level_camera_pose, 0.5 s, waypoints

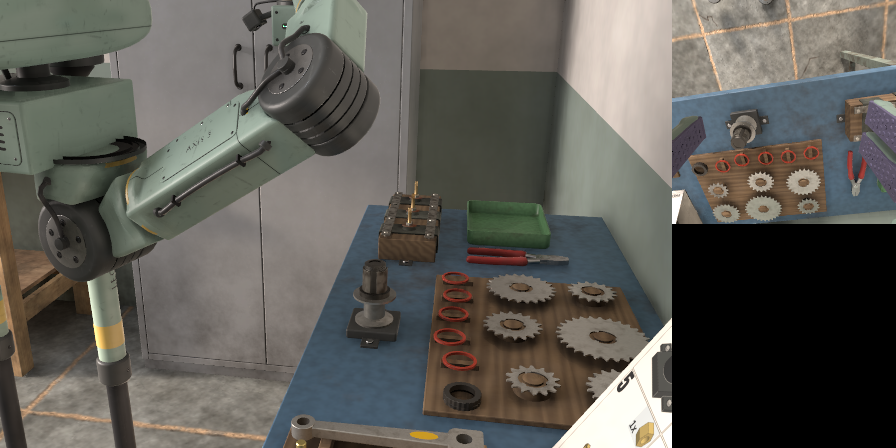R -51 180 1002, 0 100 0, 33 0 95, 120. Base. Camera 459, 0 34 94, 100 0 0
R487545500500600500533500595120 B500500500

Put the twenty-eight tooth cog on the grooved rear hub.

B534555501
